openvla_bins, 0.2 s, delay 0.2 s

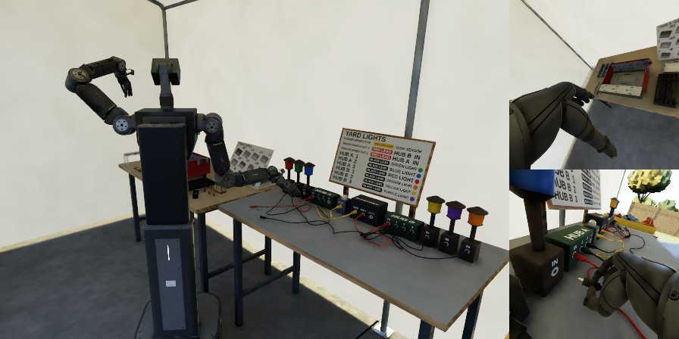R 243 155 1981, 45 77 46, 65 8 -76, 3, tips 15 27 90, 16 48 92, 5 38 53, -8 36 47, -18 35 43. L -745 -438 2010, 0 96 28, 6 28 -96, 81, tips 13 10 103, 18 -89 104, 3 -90 105, -11 -90 102, -24 -88 86. Base. Camera 1570, 0 -96 -28

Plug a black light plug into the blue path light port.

133 128 132 128 128 128 1 128 128 128 128 128 128 128 128 128 128 128 128 128 128 128 128 128 128 128 128 128 255 128 128 128 128 128 128 128 128 128 128 128 128 128 128 128 128 128 128
